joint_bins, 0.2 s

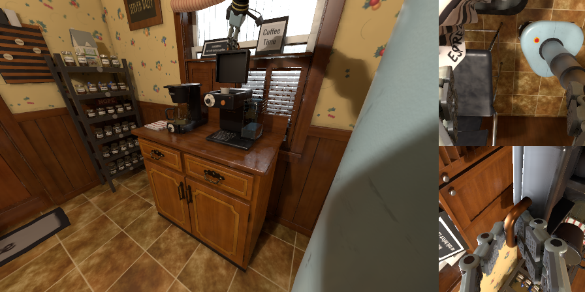R joints -30 128 42 123 -51 -40, 502 -837 469, 42 -54 -73, -1 80 -60, 11. L joints 13 134 139 -50 68 -144, 266 331 346, 0 0 -100, 0 -100 0, 104. Torso joints 486. Camera 120 -78 345, 46 -77 -44, -86 -52 0

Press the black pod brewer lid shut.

130 128 131 125 128 130 0 128 128 128 128 128 128 255 128
